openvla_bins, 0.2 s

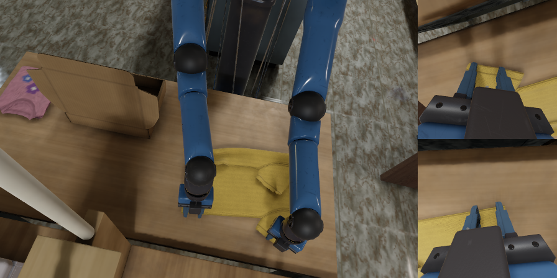R -49 224 872, -13 65 75, -99 -9 -9, 32. L 208 310 871, -10 49 87, -79 -57 23, 39. Base. Camera 901, 10 -49 -87

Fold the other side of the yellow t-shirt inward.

128 123 129 125 126 129 86 128 128 128 128 128 128 105 128 128 128
